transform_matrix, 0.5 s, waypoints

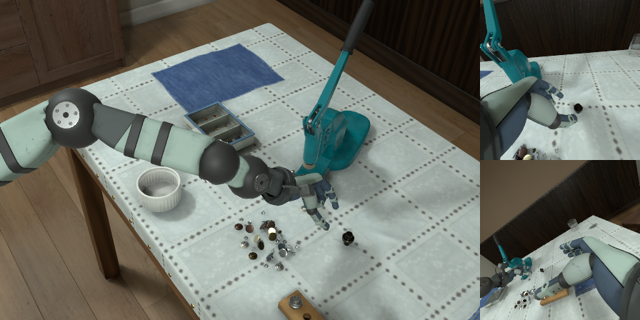R 455 -362 960, 41 90 -15, 90 -42 -9, 81, tips 13 -10 103, 18 89 104, 3 89 105, -11 90 102. L 685 -91 834, 31 -57 -76, -88 -47 0, 26, tips 13 -12 105, 13 -65 105, 5 -37 63, -9 -34 55. Camera 181 -480 1543, 44 58 -69, 81 -59 2
right matrix: 0.142 0.902 0.408 0.455 0.097 -0.423 0.901 -0.362 0.985 -0.088 -0.148 0.960; gripper: 0.081; thumb: 0.013 -0.010 0.103; index: 0.018 0.089 0.104; middle: 0.003 0.089 0.105; ring: -0.011 0.090 0.102
left matrix: 0.359 -0.882 0.306 0.685 -0.673 -0.472 -0.569 -0.091 0.646 -0.001 -0.763 0.834; gripper: 0.026; thumb: 0.013 -0.012 0.105; index: 0.013 -0.065 0.105; middle: 0.005 -0.037 0.063; ring: -0.009 -0.034 0.055

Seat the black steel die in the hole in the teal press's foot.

right matrix: 0.141 0.902 0.408 0.455 0.098 -0.423 0.901 -0.361 0.985 -0.086 -0.148 0.960
left matrix: 0.357 -0.881 0.311 0.691 -0.671 -0.474 -0.571 -0.101 0.650 -0.005 -0.760 0.821
